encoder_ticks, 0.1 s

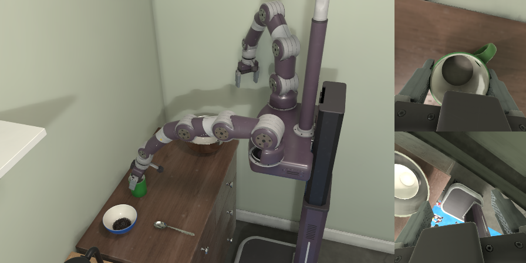R joints 49 2 35 109 1 29 -2, 278 -437 342, 6 -6 -100, -74 -67 0, 94. L joints -4 93 1 42 -4 22 8, 674 151 77, 38 0 -92, 1 -100 0, 80. Torso joints 884. Camera -98 1320 1349, 29 -75 -59, -95 -32 -5
2607,2073,2446,3289,2056,2376,2027,94,2002,3107,2055,2525,1999,2299,2140,80,884

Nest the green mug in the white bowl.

2607,2072,2446,3289,2057,2376,2026,94,2001,3076,2068,2553,1993,2287,2146,70,884
